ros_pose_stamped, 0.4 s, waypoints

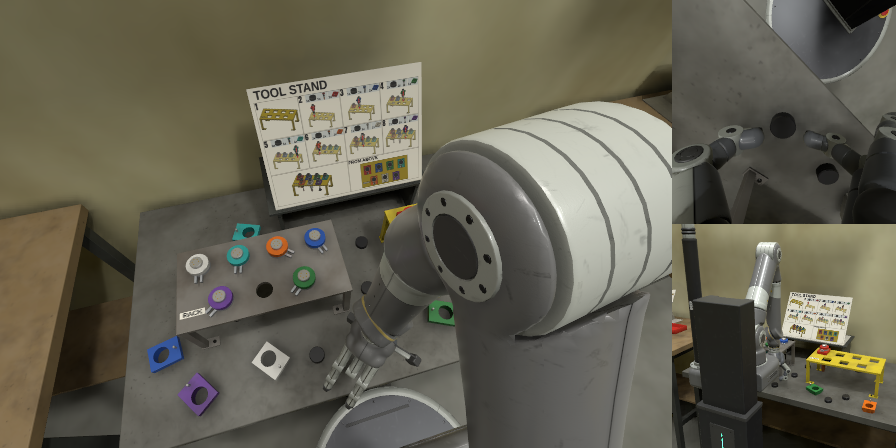R 355 34 32, 0 0 -100, -62 78 0, 47, tips 0 -36 158, 30 123 158, 0 34 160, -30 124 157. Base. Camera 222 151 839, 52 -14 -84, -27 -96 0
pose: {position: {x: 0.3553, y: 0.0339, z: 0.0316}, orientation: {x: -0.330, y: 0.944, z: 0.000, w: 0.002}}
gripper: {position: 0.0469}
thumb: {thumb_x: 0.0000, thumb_y: -0.0364, thumb_z: 0.1583}
index: {index_x: 0.0303, index_y: 0.1232, index_z: 0.1584}
middle: {middle_x: 0.0000, middle_y: 0.0338, middle_z: 0.1601}
ring: {ring_x: -0.0303, ring_y: 0.1244, ring_z: 0.1569}
base: {forward: 0.0000, left: 0.0000, turn_left: 0.000}

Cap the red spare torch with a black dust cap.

pose: {position: {x: 0.3557, y: 0.0349, z: 0.0042}, orientation: {x: -0.330, y: 0.944, z: 0.000, w: 0.002}}
gripper: {position: 0.0473}
thumb: {thumb_x: 0.0000, thumb_y: -0.0362, thumb_z: 0.1588}
index: {index_x: 0.0303, index_y: 0.1253, index_z: 0.1570}
middle: {middle_x: 0.0000, middle_y: 0.0342, middle_z: 0.1602}
ring: {ring_x: -0.0303, ring_y: 0.1251, ring_z: 0.1564}
